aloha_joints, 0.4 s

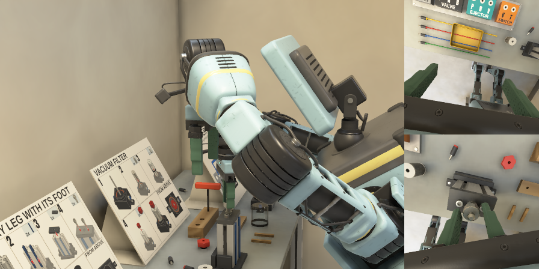R joints 132 29 -80 109 -77 101 -123, 448 -92 179, 1 1 -100, 43 -90 0, 35. L joints 170 48 -94 97 128 -115 57, 411 264 386, 0 0 -100, 0 -100 0, 110. Torso joints 330. Base. Camera 110 1341 679, 27 -94 -21, -96 -27 -2
[2.966, 0.830, -1.641, 1.690, 2.236, -2.016, 0.997, 1.00, 2.307, 0.503, -1.389, 1.907, -1.348, 1.760, -2.150, 0.32, 0.330, 0.000, 0.000, 0.000]

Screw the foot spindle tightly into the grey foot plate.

[2.963, 0.831, -1.642, 1.693, 2.235, -2.013, 0.998, 1.00, 2.264, 0.494, -1.343, 1.902, -1.370, 1.801, -2.812, 0.00, 0.331, 0.000, 0.000, 0.000]
